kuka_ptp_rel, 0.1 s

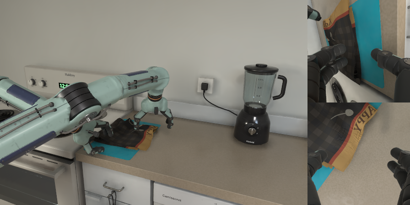R joints 28 56 28 37 -48 79 19, 827 -470 108, 40 20 -90, 54 -84 6, 129, tips 0 -77 177, 15 75 178, -15 75 178. L joints -24 74 42 79 88 -75 -59, 673 -300 63, 73 -16 -66, -66 6 -75, 50, tips 0 37 177, 15 -35 178, -15 -36 178. Torso joints 486. Camera -139 -862 569, 88 35 -32, 38 -93 1

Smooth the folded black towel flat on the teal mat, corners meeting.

R: PTP_REL {A1 0.66, A2 1.40, A3 0.73, A4 -2.08, A5 0.08, A6 1.10, A7 -7.17}
R: GRIP(130.0)
L: PTP_REL {A1 -0.06, A2 0.02, A3 -0.01, A4 -0.03, A5 0.02, A6 -0.04, A7 0.01}
L: GRIP(49.9)
